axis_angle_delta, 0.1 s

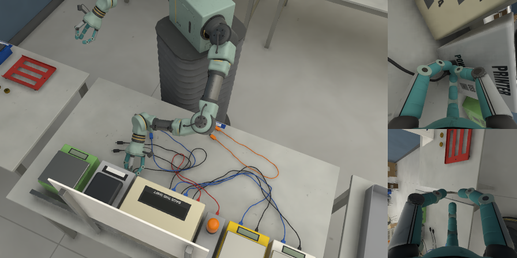R 502 -335 223, 74 0 -67, -67 0 -74, 27, tips 0 -21 146, 19 11 147, -18 11 147. L 620 378 51, 60 55 -58, 43 40 81, 1, tips 0 2 142, 12 -3 145, -11 -4 145. Base. Camera 745 966 1369, -32 -41 -85, -83 55 5

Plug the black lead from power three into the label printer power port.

right position: 0.0 0.0 0.0
left position: -0.1 0.0 0.0; rotation: 0.26 -0.50 0.83 0.2; gripper: 1.3; thumb: 0.0 -0.7 -0.4; index: -3.0 0.6 -2.0; middle: 2.8 1.1 -2.0
base: 0.0 0.0 0.0
